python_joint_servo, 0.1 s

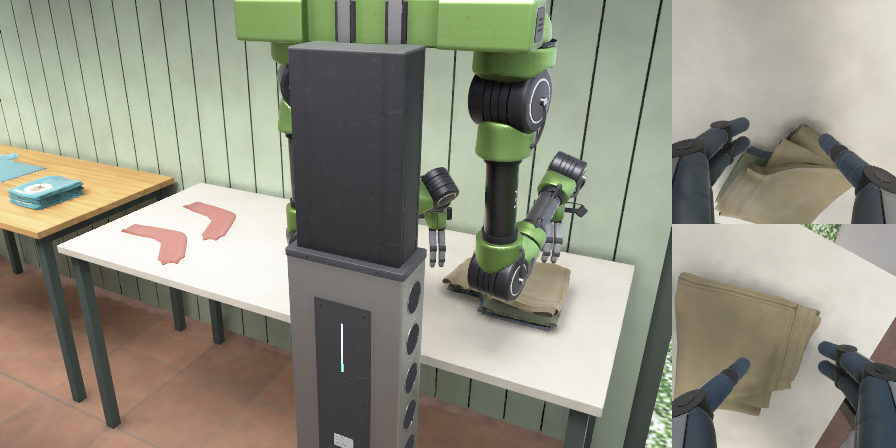R joints 14 -2 125 21 -97 152, 433 -272 176, -16 0 -99, -91 -38 15, 74, tips 0 -46 146, 12 45 147, -12 45 147. L joints -53 -7 122 -43 -99 -113, 352 -3 148, 7 -1 -100, 89 44 6, 74, tips 0 46 146, 12 -45 147, -12 -45 147. Torso joints 691. Base. Camera -1045 -468 856, 81 44 -39, 48 -88 -2
right.servo_j([0.237, -0.040, 2.175, 0.359, -1.692, 2.657])
right.gripper.move(0.074)
right.move_thumb(0.000, -0.046, 0.146)
right.move_index(0.012, 0.045, 0.147)
right.move_middle(-0.012, 0.045, 0.147)
left.servo_j([-0.923, -0.124, 2.133, -0.751, -1.736, -1.979])
left.gripper.move(0.074)
left.move_thumb(0.000, 0.046, 0.146)
left.move_index(0.012, -0.045, 0.147)
left.move_middle(-0.012, -0.045, 0.147)
torso.move(0.691)
base.move(0.000, 0.000, 0.000)

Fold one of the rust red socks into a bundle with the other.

right.servo_j([0.247, -0.091, 2.229, 0.378, -1.720, 2.633])
left.servo_j([-0.998, -0.190, 2.170, -0.789, -1.790, -1.873])
left.gripper.move(0.075)
